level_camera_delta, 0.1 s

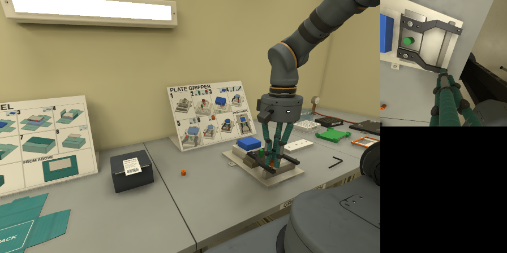R 240 292 479, 0 100 0, 100 0 -10, 14. Base. Camera 1222, -1 34 94, 100 4 0

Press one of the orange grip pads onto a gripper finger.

R501501501500500500494 B500500500
